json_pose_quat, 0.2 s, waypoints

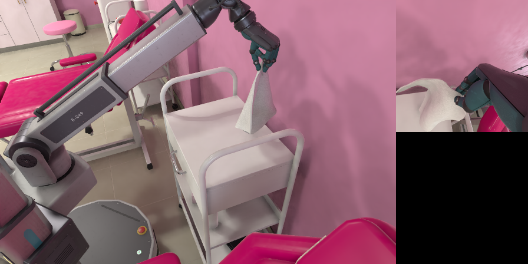R 459 -639 1080, 0 0 -100, 6 -100 0, 2, tips 14 33 123, 23 49 119, 9 52 125, -8 28 65, -17 31 56. Camera -300 -795 1453, 68 36 -63, 42 -90 -7
{"arm": {"position": [0.459, -0.639, 1.080], "rotation": [0.001, -1.000, -0.030, 0.000], "gripper": 0.002, "thumb": [0.014, 0.033, 0.123], "index": [0.023, 0.049, 0.119], "middle": [0.009, 0.052, 0.125], "ring": [-0.008, 0.028, 0.065], "little": [-0.017, 0.031, 0.056]}}

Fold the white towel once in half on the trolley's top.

{"arm": {"position": [0.452, -0.629, 1.081], "rotation": [0.001, -0.999, -0.048, 0.000], "gripper": 0.000, "thumb": [0.018, 0.056, 0.114], "index": [0.021, 0.042, 0.116], "middle": [0.005, 0.038, 0.118], "ring": [-0.008, 0.028, 0.063], "little": [-0.016, 0.031, 0.058]}}
